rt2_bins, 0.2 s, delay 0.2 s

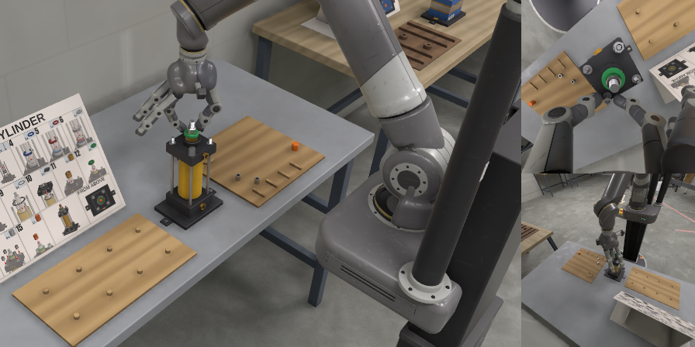R 621 2 220, -1 0 -100, 60 80 -1, 18, tips 0 -22 176, 30 121 160, 0 19 178, -30 120 161. Base. Camera -254 967 1101, 44 -65 -62, -78 -62 10

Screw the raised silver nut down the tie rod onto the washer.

0 128 128 128 128 128 130 255 128 127 127 128 128 128 128 129 127 128 128 128 128 128 128
